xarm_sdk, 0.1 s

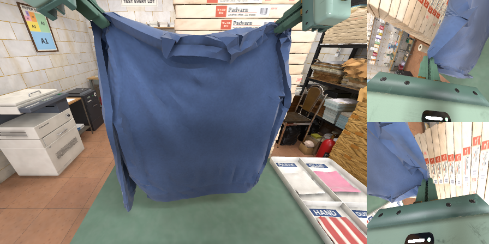R 559 -237 1547, 89 18 -42, 42 4 91, 3. L 476 160 1551, 83 -26 -49, -54 -20 -81, 3. Base. Head 0 27. Camera 128 0 1503, 89 0 -46, 0 -100 0
right.set_servo_cartesian([558.9, -236.8, 1546.9, 114.7, -2.6, 100.4])
right.set_gripper_position(27)
left.set_servo_cartesian([476.3, 160.0, 1551.1, -121.1, -18.1, -96.7])
left.set_gripper_position(25)
base.move(0.0, 0.0, 0.0)
head.move(0.1, 27.1)

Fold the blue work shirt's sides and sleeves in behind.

right.set_servo_cartesian([576.5, -245.7, 1545.2, 114.0, -1.0, 100.0])
right.set_gripper_position(15)
left.set_servo_cartesian([458.2, 144.3, 1549.9, -123.8, -23.4, -94.8])
left.set_gripper_position(11)
